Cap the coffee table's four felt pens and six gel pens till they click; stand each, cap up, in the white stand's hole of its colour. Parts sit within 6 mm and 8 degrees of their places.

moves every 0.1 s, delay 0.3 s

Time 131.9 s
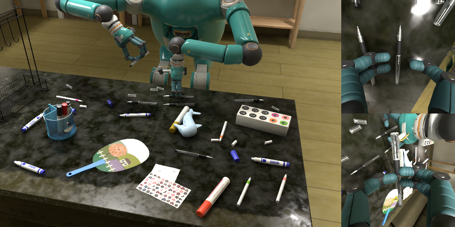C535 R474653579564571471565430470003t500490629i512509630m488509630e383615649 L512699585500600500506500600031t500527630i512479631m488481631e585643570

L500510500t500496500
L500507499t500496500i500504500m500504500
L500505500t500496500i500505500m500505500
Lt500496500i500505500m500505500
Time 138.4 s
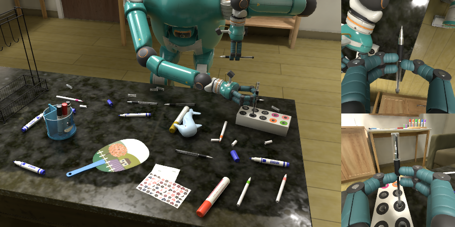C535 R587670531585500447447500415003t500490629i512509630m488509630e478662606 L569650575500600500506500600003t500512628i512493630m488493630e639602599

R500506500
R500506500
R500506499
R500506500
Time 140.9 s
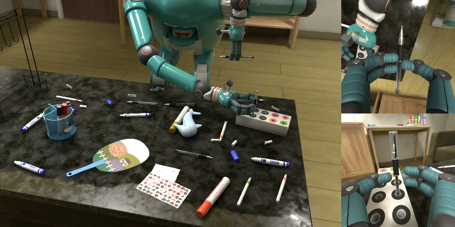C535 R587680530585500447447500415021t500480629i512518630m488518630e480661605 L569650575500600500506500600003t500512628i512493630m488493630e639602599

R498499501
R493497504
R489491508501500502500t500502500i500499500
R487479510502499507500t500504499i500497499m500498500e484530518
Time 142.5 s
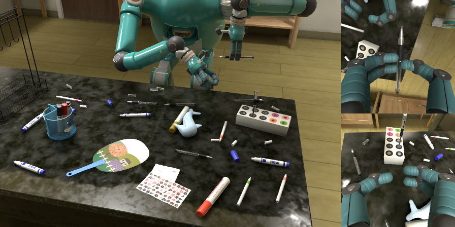C535 R545672558565563458461480410018t500482630i512517631m488517631e444668610 L569650575500600500506500600003t500512628i512493630m488493630e639602599

R450513536510493522500e470476497 L475503495499516508500
R449512535510492522500e473479499 L462505491497525513500
R449513535510492521500e473479501 L452507489495531516500
R448513535511492521500e470471500 L448507489493533517500
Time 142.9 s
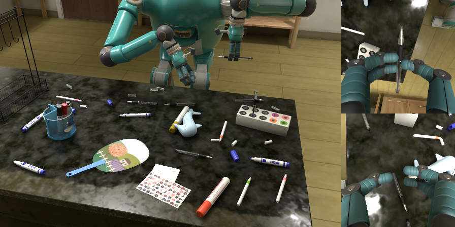C535 R523677574545585471475480405018t500482630i512517631m488517631e431660609 L565650575496600500513500599003t500512628i512493630m488493630e637603597

R450513533512492520500e469463500 L445507488490535518500
R453512530511493518500e472462501 L442509486487536520500
R462509525510494515500e479469502 L441511486484536521500e481522481
R474507517508496510500e489483502 L441510486482534520500e479524482
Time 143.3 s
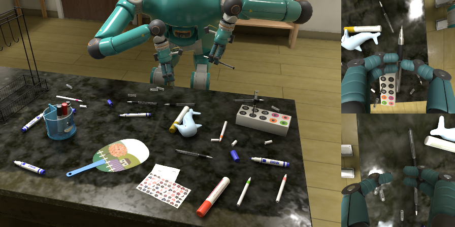C535 R500683589519597487491488401018t500482629i512517631m488517631e418649610 L544653570473596499554516583003t500512628i512493630m488493630e630610588

R486505509505498506500 L444509488480531519500t500487492i500513492m500513491
R494503504 L448509490480528518500
L458506494483522515500
L469504501486516511500
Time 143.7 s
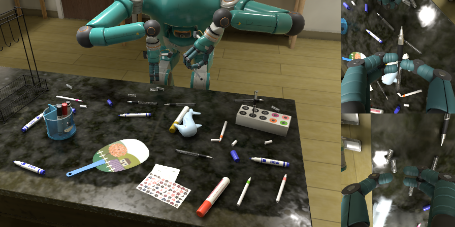C535 R485686599502600499500499400018t500482629i512517631m488517631e412641611 L518657565446584500577550539003t500512628i512493630m488493630e621620580

L481502506491509507500
L492501508496504503500
L498500506499501501500
hold
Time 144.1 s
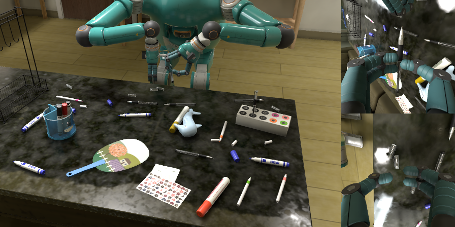C535 R485686599500600500500500400018t500482629i512517631m488517631e412641611 L501659564431572500572569502003t500512628i512493630m488493630e614628577

hold
hold
R500505501
R500511501
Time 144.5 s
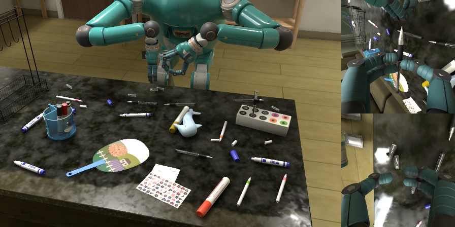C535 R485686599500600500500500400018t500482629i512517631m488517631e412641611 L500659566430571500571570500003t500512628i512493630m488493630e615629577

R500518502
R500523502
R500526502
R501527501
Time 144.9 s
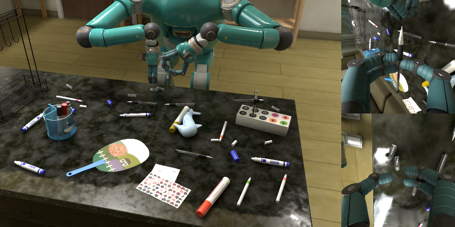C535 R485691600500600500500500400018t500482629i512517631m488517631e412643612 L500659566430571500571570500003t500512628i512493630m488493630e615629577

R500522501500499501500
R499516501
R499510500499500500500
R500506500t500504500i500495500m500496500
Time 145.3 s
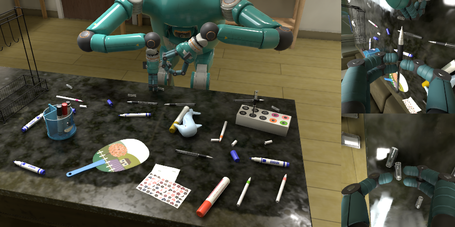C535 R485701600500600500500500400018t500482629i512517631m488517631e412649615 L500659565430571500571570500003t500512628i512493630m488493630e615629577

R500505500t500505500i500495500m500495500
hold
R500505501t500498501i500495501m500495501
Rt500499500i500499500m500499500
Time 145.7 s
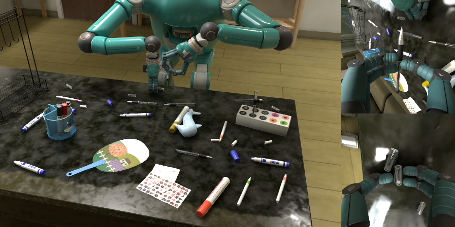C535 R485704600500600499500499400013t500484629i512514630m488514630e412650616 L500659566430571500571570500003t500512628i512493630m488493630e615629577

Rt500502499i500499499m500499499
Rt500504498i500499499
Rt500504499m500498500
Ri500498500
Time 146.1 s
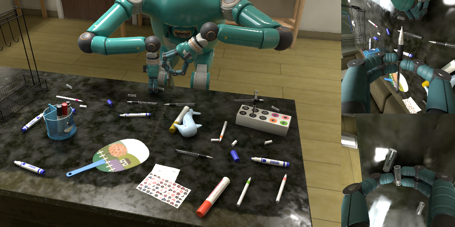C535 R485704600500600499500499400011t500484628i512512630m488513630e412650616 L500659566430571500571570500003t500512628i512493630m488493630e615629577

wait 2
R500502501
R500498501
R500489501
R501479500501502499500i500496499m500497499
R504468498501510495500t500503499m500496498
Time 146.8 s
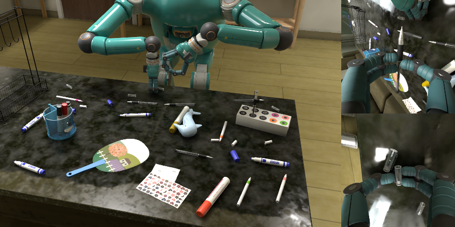C535 R485704600500600499501499400010t500486628i512513630m488513630e412650615 L500659566430571500571570500003t500512628i512493630m488493630e615629577

R507463496502519491500e493485499
R510464495504529486500m500498500e489488504
R513467495506536482500t500502500i500498500m500498500
R499501500500498501500t500501502i500499502m500499502
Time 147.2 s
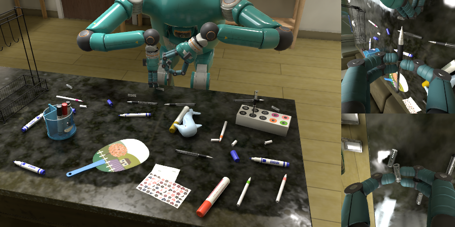C535 R487691599507600500486501401005t500488628i512510629m488510629e410645614 L500659566430571500571570500003t500512628i512493630m488493630e615629577

Rt500503502i500497502m500497502
Rt500503501i500496501m500496501
R500500500t500504500i500496500m500496500
Rt500500499i500499500m500499500
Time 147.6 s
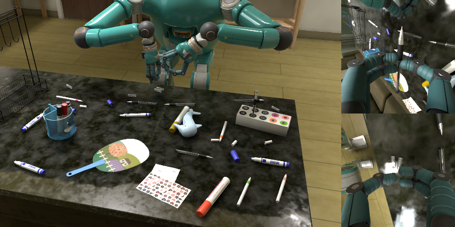C535 R488688599512599501475504403002t500490629i512508631m488508631e409645615 L500659565430571500571570500003t500512628i512493630m488493630e615629577

Rt500502499i500498499m500498499
R496500498500503501500t500503498i500497498m500497498 L500495498
R491499495500507503500 L500489495
R486498492500511505500t500498503i500502503m500502503 L500482494
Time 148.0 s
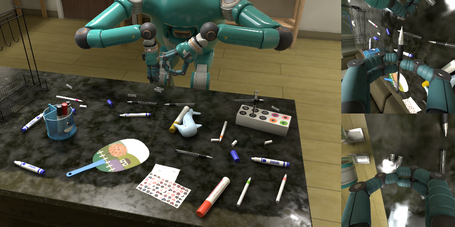C535 R488688599512599501476504403000t500492629i512505631m488505631e409645615 L500659565430571500571570500003t500512628i512493630m488493630e615629577

R483497490500513507500t500483512i500519511m500519511 L501478494
R484496490500513506500t500469515i500528513m500528513 L500479497
R486497492500511505500t500466512i500535511m500534511 L500485501
R491498495500507504500m500525506 L500492505
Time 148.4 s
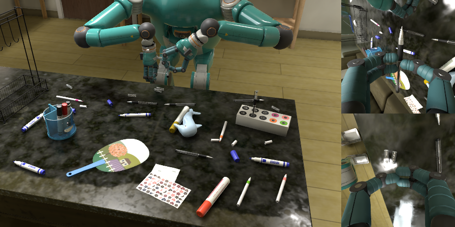C535 R482687596505600500462502408001t500490632i512508634m488508634e408643615 L500652563429571500571571500003t500512628i512493630m488493630e614626576

L500498506
L500500504
hold
hold
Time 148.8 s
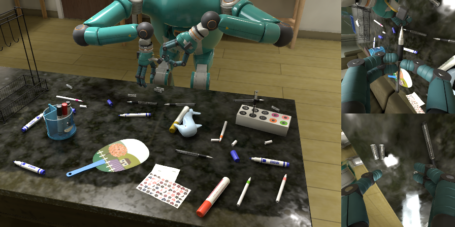C535 R478686593500600500452500412068t500457645i512541645m488541645e408641615 L500648565430571500571570500003t500512628i512493630m488493630e613624576

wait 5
R500505501500502500500
R499511503500503500500
R499518503501504500500
R499522502501504500500
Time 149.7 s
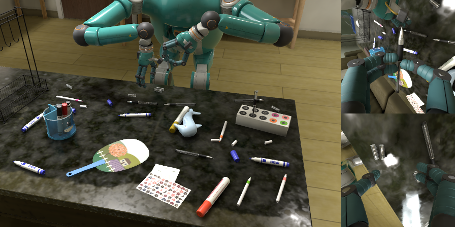C535 R478686593500600499452499412070t500456644i512543645m488543645e408642615 L500648565430571500571570500003t500512628i512493630m488493630e613624576

R499522501500503500500
R499518500
R500514500
R501510500
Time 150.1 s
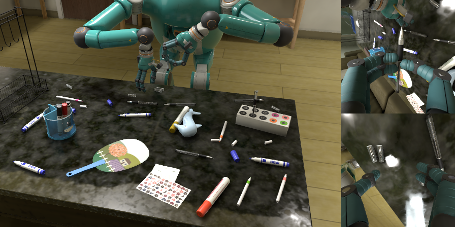C535 R478694595500600501447500415070t500456644i512543645m488543645e408646617 L500648565430571500571570500003t500512628i512493630m488493630e613624576

R502506498
R504502497e503498497
R507502496
R509502494
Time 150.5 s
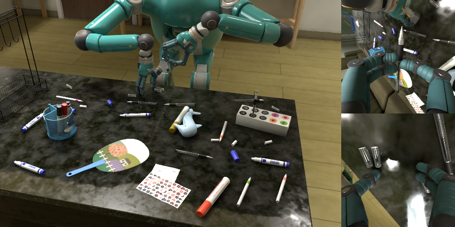C535 R478700594500600500446500416070t500456644i512543645m488543645e408649618 L500648565430571500571570500003t500512628i512493630m488493630e613624576

R510502494
R510502494i500501501
R510502494
R509502494
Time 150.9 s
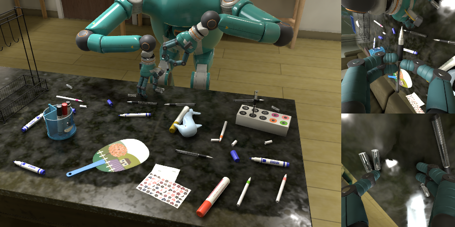C535 R481700592499600500446500416070t500456644i512543645m488543645e411648616 L500648565430571500571570500003t500512628i512493630m488493630e613624576

R508502494 L500500500
R507501495
R506502496
R504502497
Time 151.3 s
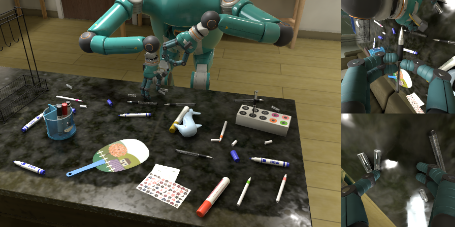C535 R485700590500600500446499416071t500456644i512543645m488543645e415649613 L500648565430571500571570500003t500512628i512493630m488493630e613624576

hold
Rm500499500
Ri500500501
hold
